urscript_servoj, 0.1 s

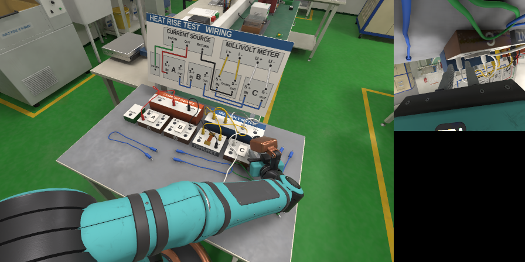R joints 54 -5 131 80 62 -119, 531 -315 861, 87 28 -40, -30 95 0, 27. Camera 67 -167 1484, 64 13 -76, 21 -98 2
servoj([0.9395, -0.0879, 2.2825, 1.3960, 1.0784, -2.0787])
rq_move(193)

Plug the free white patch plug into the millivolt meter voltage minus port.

servoj([1.0411, -0.1561, 2.2638, 1.2788, 1.1565, -1.9935])
